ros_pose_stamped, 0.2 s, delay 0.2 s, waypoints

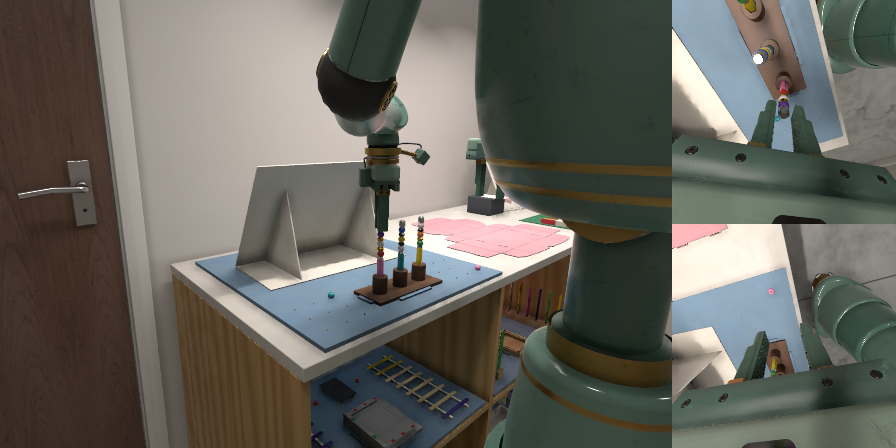R 378 -287 1010, 0 0 -100, -100 -8 0, 40. L 418 1 964, -1 0 -100, -87 50 0, 21. Base. Camera -174 499 1142, 81 -53 -23, -55 -84 0
right_pose: {position: {x: 0.3780, y: -0.2871, z: 1.0101}, orientation: {x: -0.735, y: 0.678, z: 0.001, w: 0.002}}
right_gripper: {position: 0.0400}
left_pose: {position: {x: 0.4177, y: 0.0009, z: 0.9641}, orientation: {x: 0.502, y: -0.865, z: 0.000, w: 0.004}}
left_gripper: {position: 0.0206}
base: {forward: 0.0000, left: 0.0000, turn_left: 0.000}

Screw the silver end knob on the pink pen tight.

right_pose: {position: {x: 0.3778, y: -0.2876, z: 1.0105}, orientation: {x: -0.734, y: 0.679, z: 0.000, w: 0.002}}
left_pose: {position: {x: 0.4177, y: 0.0006, z: 0.9642}, orientation: {x: 0.501, y: -0.865, z: 0.000, w: 0.004}}
left_gripper: {position: 0.0176}
base: {forward: 0.0003, left: -0.0003, turn_left: 0.001}
